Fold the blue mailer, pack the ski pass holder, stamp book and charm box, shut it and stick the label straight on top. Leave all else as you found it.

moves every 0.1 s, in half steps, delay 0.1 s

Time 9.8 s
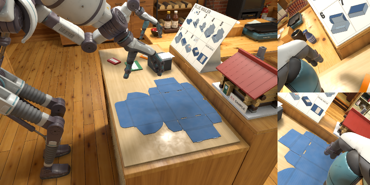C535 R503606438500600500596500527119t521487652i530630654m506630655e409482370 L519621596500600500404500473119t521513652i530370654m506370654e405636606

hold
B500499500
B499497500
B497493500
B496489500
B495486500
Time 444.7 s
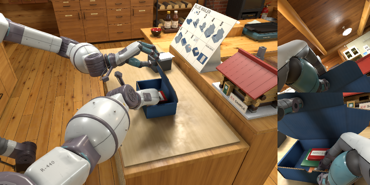C535 R505638431486573567598500520000t522545652i532562654m506563653e447583282 L517596444589543514458590493000t521451652i529431654m506432654e392616530

L511506503502500493500
L509506502
L507506502501500498500
hold
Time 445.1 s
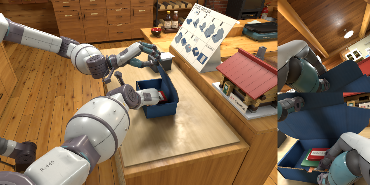C535 R505638431486573567598500520000t522545652i532562654m506563653e447583282 L518596445590540515460592494000t521450652i529431654m506432654e393616530

hold
L502506501499500498500
hold
hold
L507506502501498498500
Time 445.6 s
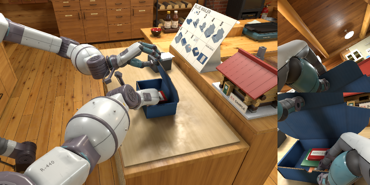C535 R505638431486573567598500520000t522545652i532562654m506563653e447583282 L518596445591540515461592493000t521450652i529431654m506431654e393616529

L509508503502498493500
Rt504525490i496484492m501491495 L512510505502498491500
L514512504503498489500t503476490i500519492m500511495
L514516504503500489500
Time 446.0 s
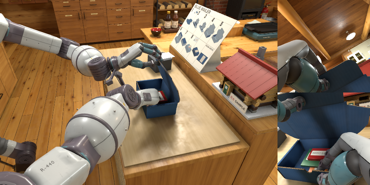C535 R505638431486573567598500520000t522545652i531562654m506563653e447583282 L519596445592536516464593494000t522450652i529431655m506431654e393617528

Ri503486494 L514520504502500491500
L511524503500500494500
L513524502502500493500
L513526502
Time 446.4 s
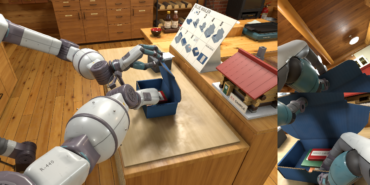C535 R505638431486573567598500520000t522546652i527563654m507563653e447583282 L521597445594530516471595494000t522449652i531431655m505431654e392619527

L513524502501500496500t502478491e503504495
L511522501
L509518502
hold
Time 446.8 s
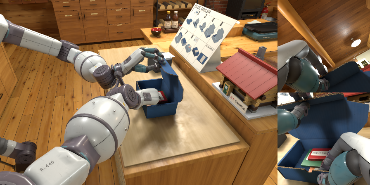C535 R505638431486573567598500520000t522545652i528563654m507563653e447583282 L523600446595526517475597495000t522449652i531432654m505432654e392620526

hold
Rt503524491i501485493
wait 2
L502514501500500500500
L502518501
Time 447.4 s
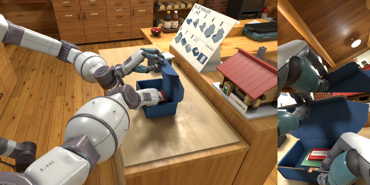C535 R505638431486573567598500520000t522546652i528563654m507563653e447583282 L523600446595526516475597496000t522450652i531433654m505432654e392620526

L502520501500500500500
L502520501500500500500
hold
hold
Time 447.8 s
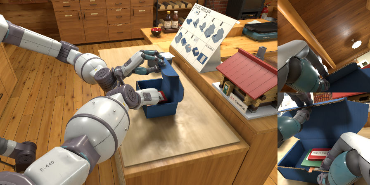C535 R505638431486573567598500520000t522546652i528563654m507563653e447583282 L523602446596524516476597496000t522450652i531433654m505432654e391621526

hold
L501516502t501487496i499508497m501505498
Rt502524490m500490494 L498524501t500499500i500501500m500501500
L496528499499498504500t500501500i500499500m500499500
L496526499
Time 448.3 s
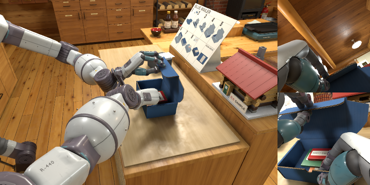C535 R505638431486573567598500520000t522546652i528563654m506563653e447583282 L522604446596524517476597496001t521453653i531432654m505431654e390623525

L498520499499500504500t500500499i500500499m500501499
L500518500500500506500t500500499i500501499m500502498
L502516501498500507500t500504499i500498499m500499498e501494502
L505518503498500507500t500508499i500493499m501496498
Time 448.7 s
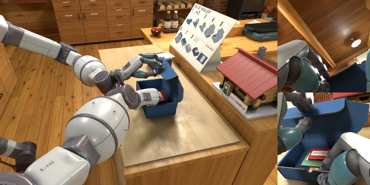C535 R505638431486573567598500520000t522546652i528563654m506563653e447583282 L521606445595526517475597496007t521454653i531428655m505426655e390623525

L507518502t500509500i499493499m501496499
L507518502498500507500t500506501i499494500m501498499
L507516502t500502501i499497500m501501499
Rt501523491 L507516502i499499500m501504499
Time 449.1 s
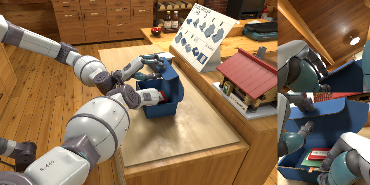C535 R505638431486573567598500520000t522546652i528563654m506563653e447583282 L522609446594529517471596495026t521463653i530419654m505416655e390623525

L506514500499500504500t500499500i499501500m501506499
L506512500m501508498
Li500503500m501510498
Lm501511497
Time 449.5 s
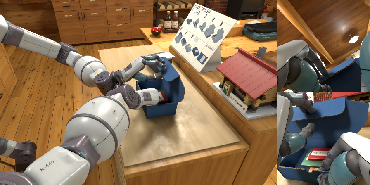C535 R505638431486573567598500520000t522546652i528563654m506563653e447583282 L523610446594530517470595495026t521463653i529419654m506415655e390623525

Li501502500m500511497
Lm500511497
hold
Lm500508498
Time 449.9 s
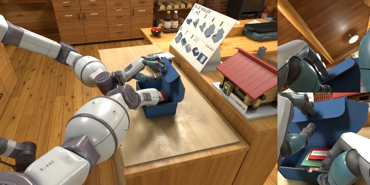C535 R505638431486573567598500520000t522546652i528563654m506563653e447583282 L523610446594530517470595495021t521463653i530421654m506421654e390623525

hold
hold
Lm500503499
hold
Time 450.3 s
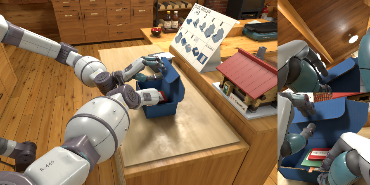C535 R505638431486573567598500520000t522546652i528563654m506563653e447583282 L523611446594531517470595495019t521463653i530421654m506425654e390623525

Lm499502499
hold
Lm499501500
Lm500500501
L502504501
Lm501500500
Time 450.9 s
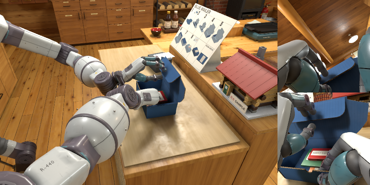C535 R505638431486573567598500520000t522546652i528563654m506563653e447583282 L523611446594531517470595495020t521463653i530421654m505423655e390623525

hold
Lm500501499
Rt500523491m501489494
hold
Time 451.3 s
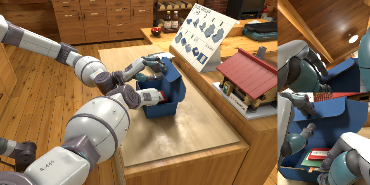C535 R505638431486573567598500520000t522546652i528563654m506563653e447583282 L523611446594531517470595495021t521463653i530421654m506422655e390623525

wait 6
Lm501502499
hold
hold
Lm500502499
hold
hold
hold
hold
hold
Lm500503500
hold
hold
hold
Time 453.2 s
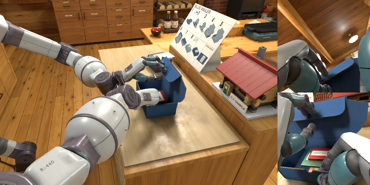C535 R505638431486573567598500520000t521546652i528563653m506563653e447583282 L523611446594531517470595495021t521462653i530421654m506421655e390623525

Rt499523491m501488493
hold
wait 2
Rm498487492
hold
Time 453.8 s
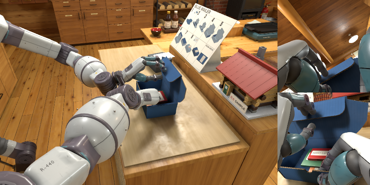C535 R505638431486573567598500520000t521545652i528563653m509563653e447583282 L523611446594531517470595495021t521462653i530421654m506421655e390623525

hold
Rm503491495
hold
hold
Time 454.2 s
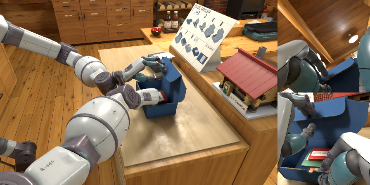C535 R505638431486573567598500520000t520545652i527562653m503563653e447583282 L523611446594531517470595495021t521462653i530421654m506421655e390623525

L498498501m499504498
Rm502490494 L494490500
L485482500
L479478500e496490514
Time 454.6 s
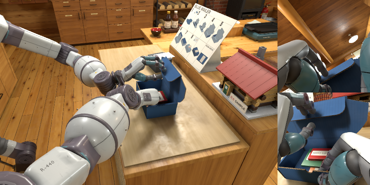C535 R505638431486573567598500520000t520545652i527563653m505563653e447583282 L522610445594531517470595495020t521462653i530421654m505423654e390623525

L471480502m500501500
L470484503m501500500
L466490506
L465492508m501499501
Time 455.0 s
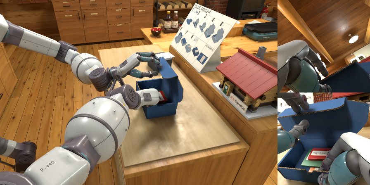C535 R505638431486573567598500520000t520545652i528562653m505563653e447583282 L516605446594531517469595494020t521462653i530421654m505424653e387622529

L465494508e479496521
L467496510m500499501
L476498509m500499500
L484500509
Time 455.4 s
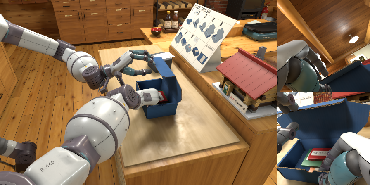C535 R505638431486573567598500520000t520545652i528562653m505563653e447583282 L509604448594531517469595494020t521462653i530421654m506423654e384622532

L493500504
hold
hold
hold
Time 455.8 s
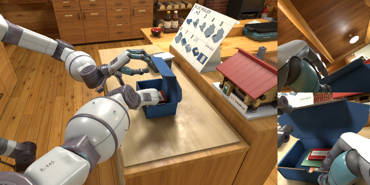C535 R505638431486573567598500520000t520545652i528562653m505563653e447583282 L507604449594531517469595494021t521462653i530421654m506422654e382622533

Rt499512496i501493497m501494497 L498498513495504504500t500504500i500496500m500495500
R500498500t501500500i500499500m500499500 L495498526488506510500t500505500
R499488498t500499500i500501500m500501500 L491496540484508515500e475472541
R500474494e502478491 L489494547479510519500e468464547
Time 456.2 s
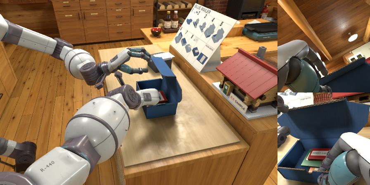C535 R505638431486573567598500520000t521544653i528563654m505564653e447583282 L507604452592536512465593490028t521466653i530418654m506418654e379620535

R504460486502500499500t500500499i500501499m500501499 L488494552477510521500e463460551
R506448479504502501500m500501500 L489496547475512522500e462458547
R507448469509504503500t500496500i499505500m500505500 L490500545477512521500e463458544
R509452462516504504500t500491500i500514500m500512501 L494500543477512521500e466456541
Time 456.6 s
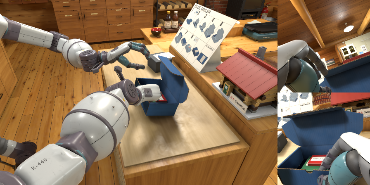C535 R505629428487571569598500519003t521543652i528566653m505565653e446578279 L504604461586550498450584479030t521467653i530417654m506417654e372613545

R513462452518506503500t500487501i501517500m500515501 L498500540477510521500e470456538
R518470449517508501500t501490501i502514501m500513502 L499496538477510521500e473454535
R522476449515510502500t501496501i502506501 L499500538477510521500e473454535
R525484451513512502500t501501500m501504500 L498502536475512522500
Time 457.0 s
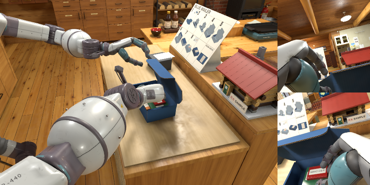C535 R509621418489563577599499514031t521530653i529583654m505581654e440575270 L503605469577561483436571470030t521467653i530417654m506417654e366604553

R529486452511512501500 L500502534475510520500
R532486453511512501500t500502500 L498500530474510518500
R534488454511512501500 L500502529471506515500
R538488459513512500500 L505502530470504511500
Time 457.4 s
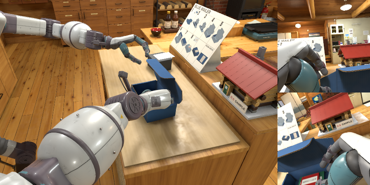C535 R516617407496555583600500504030t522532653i529583654m506583654e433575263 L503605476565566463425553462030t521467653i530417654m506417654e359595560

R541490463515512500500 L509506531470502511500
R545486470515514500500 L515506529468502512500e490486507
R551482483515514500500 L519506528467502510500e493488506
R555478496515512500500 L521508529469500509500e497490505
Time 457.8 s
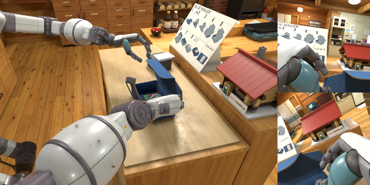C535 R526614401504547588600500495030t522533653i529583654m506583654e430578262 L505606481560561447420538453030t521467653i530417654m506417654e357592562

R559480507515510500500 L523510529469500509500
R555482511512508498500e520520525 L525508528467502510500
R543488512508506500500e518518524 L531508526468502512500
R531492507506506498500e511516517 L535508525470502511500
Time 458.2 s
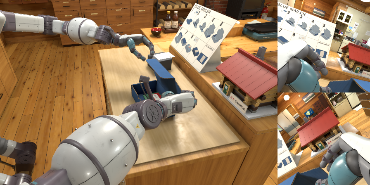C535 R537609403509539592600500490030t522533653i529583654m506583654e434582267 L510608486555551434418520447030t521467653i530417654m506417654e358590562

R516498504504504499500 L535508521469502509500
L535508521469502509500
L530504516475500507500
L522504510483500505500
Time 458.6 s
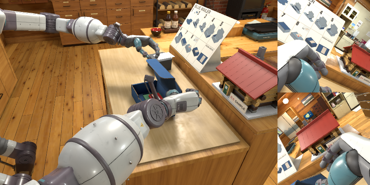C535 R539609404511537592599500489030t522533653i529583654m506583654e435583268 L517609489551541424416504446030t521467653i530417654m506417654e361588562

L511504503
hold
L500500500
hold
L498500501
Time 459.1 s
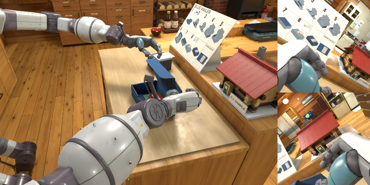C535 R539609404511537592599500488030t522533653i529583654m506583654e435583268 L519609490550537422416500446030t521467653i530417654m506417654e363587561

R500502500500498500500 L493500498500498500500
R502504499500496500500 L488500493500496500500
R501502498500492500500 L480500487500496500500
R501500498500490500500 L475502485500494500500
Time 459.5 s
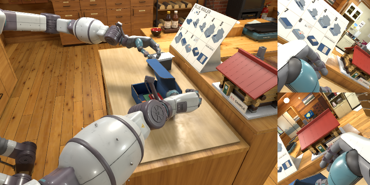C535 R539610404509537592600500490030t522533653i529583654m506583654e435582268 L517609489552537423417500444030t521467653i530417654m506417654e362589561

R501502498500490500500 L473502481500492500500
R502504499500490500500 L477504480500492500500
R503506503500492500500 L482504476500492500500
R503508510500494500500 L486506475500490500500
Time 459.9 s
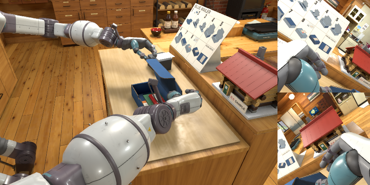C535 R539610404502537593600500498030t522533653i529583654m506583654e438573269 L512609485556538426421500439030t521467653i530417654m506417654e358597559

R500512515 L496508474498492501500e506530486
R501510516 L509510474e515520487
R499510519 L516512476
R500508521 L519512480
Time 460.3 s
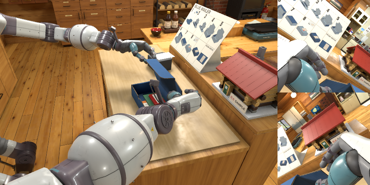C535 R539612406501537593600500499030t522533653i529583654m506583654e440574270 L512611480559537428423499437030t521467653i530417654m506417654e359602557

R501506518 L516510485
R500504515 L511506488
hold
R499500502
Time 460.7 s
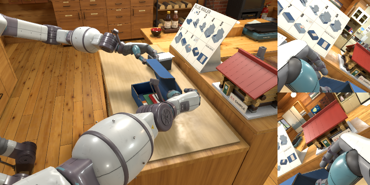C535 R539613410501537593600500499030t522533653i529583654m506583654e441577272 L515613477559537428423499437030t521467653i530417654m506417654e362604554

L500500500
hold
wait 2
Rt500503500i500497500m500497500 Lt500497500i500502500m500503500
Rt500505500i500496500m500496500 Lt500495500i500504500m500505500
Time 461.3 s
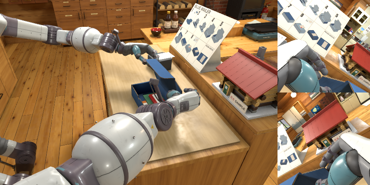C535 R539613410501537593600500499030t522533653i529583654m506583654e441578273 L515613477559537428423499437030t521467653i530417654m506417654e363605554

Ri500496500
Rt500504500i500496500m500496500 Lt500496500i500504500m500505500
Rt500504500i500496500m500496500 Lt500497500i500504500m500505500
Rt500504500i500496500m500496500 Lt500497500i500504500m500505500
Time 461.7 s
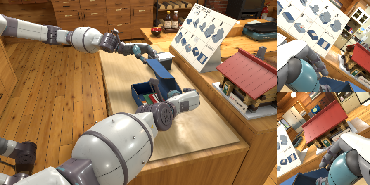C535 R539613410501537593600500499021t522537653i529578654m506579654e441578273 L515613477559537428423499437020t521462653i530421654m506422654e363605554

Rt500504500i500495500m500496500 Lt500496500i500504500m500505500
Rt500504500i500495500m500496500 Lt500496500i500504500m500505500
Rt499504500i500495500m500496500 Lt500496500i500504500m500505500
Rt499504500i500495500m500496500 Lt500496500i500504500m500499500
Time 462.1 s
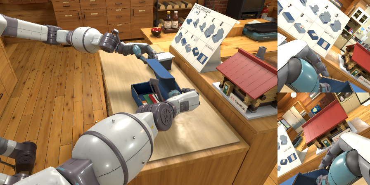C535 R539613410501537593600500499011t522542653i529573655m506574654e441578273 L515613477559537428423499437011t521458653i530426654m506428655e363605554

Rt500504500i500495500m500496500 Lt500496500i500504500
Rt500502500i500495500m500501500 Lt500501500i500505500
Rt500505498i500497499m500499499 Li500505500
Rt501515494i500492496m500495497 Lt499500500i500503500m500501500
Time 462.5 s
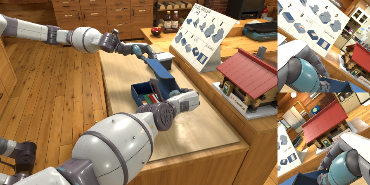C535 R539613410501537593600500499004t521545654i529567655m506572655e441578273 L515613477559537428423499437006t522455653i530431655m506427655e363605554

Rt503525490i500486493m500490496 Lt501488497i500505498m500504498
Rt503526489i500484492m500490495 Lt502477493i499511495m500508497
Ri499485493 Lt503476491i499513494m500508496
Rm501491496 Li499513494
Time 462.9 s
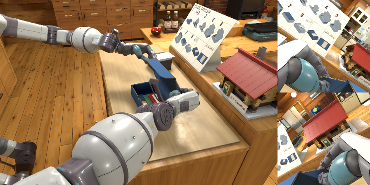C535 R539614410501537593600500500000t521549652i531565653m506571654e441578273 L515613477559537428423499437000t521452652i530435654m506428654e363605554

Lt503478491i499515493m501509496
Lt503475490i499516492m501510496
Li500517492
Lm500509496
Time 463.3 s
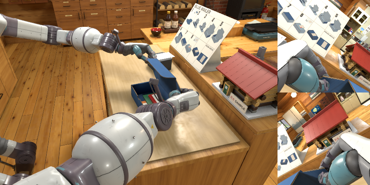C535 R539613410500537593600500500000t521549652i529565653m506570653e441578273 L515613477559537428423500437000t521451652i528435653m506430654e363605554

hold
R500500500498502501500 L498500501500498500500
R496502499498506501500 L496500499500494500500
R492502500500510500500 L495500497500488500500
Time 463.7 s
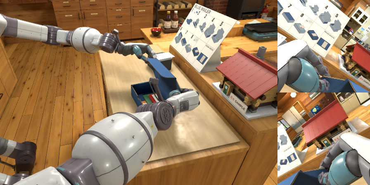C535 R539613410501538593600500499000t521549652i529565653m506570653e441578273 L515613477559537429423500436000t521451652i532435654m506430654e363605554

R489502499500516500500 L493502496500484500500
R490502501500520500500 L493502496500480500500
R492502500500520500500 L494502493500480500500
R492502502502520499500 L494502493500480500500e506532477
